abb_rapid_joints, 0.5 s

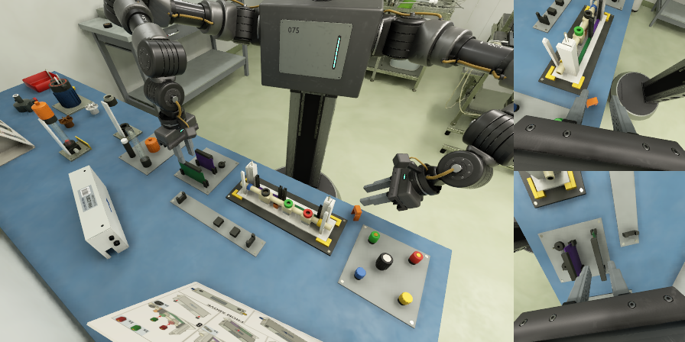R joints 117 34 -122 104 -69 17 -99, 527 -285 120, 0 0 -100, 97 -26 0, 30. L joints 96 55 -104 103 -50 32 49, 502 242 100, -8 -66 -75, -99 13 -1, 38. Torso joints 705. Base. Camera 959 118 623, -63 -26 -73, -33 94 -4
T_ROB_R: MoveAbsJ [116.9,34.4,-122.5,104.1,-68.7,17.4,-98.6], vmax, fine, tool0;
T_ROB_R: g_MoveTo 29.7;
T_ROB_L: MoveAbsJ [96.5,55.0,-104.2,102.5,-50.1,32.1,48.7], vmax, fine, tool0;
T_ROB_L: g_MoveTo 37.6;
Set_torso [705.4];
Set_base [0.0,0.0,0.0];

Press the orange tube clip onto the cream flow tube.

T_ROB_R: MoveAbsJ [116.8,34.5,-122.4,104.2,-68.7,17.3,-98.5], vmax, fine, tool0;
T_ROB_L: MoveAbsJ [107.6,37.0,-115.5,98.6,-65.5,29.7,22.3], vmax, fine, tool0;
Set_base [-0.1,0.0,0.0];
